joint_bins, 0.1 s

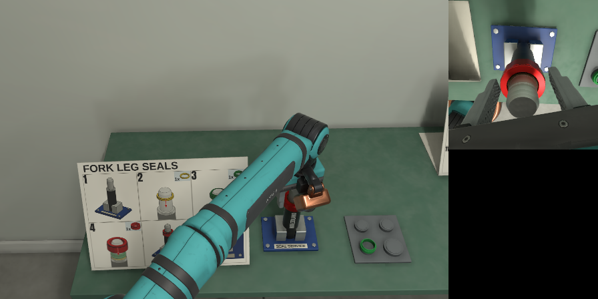R joints -43 4 93 0 83 128, 530 437 165, 0 0 -100, 100 9 0, 66. Base. Camera 245 -181 1041, 12 68 -72, 98 -19 -2

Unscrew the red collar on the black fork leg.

128 128 128 129 129 135 153 128 128 128
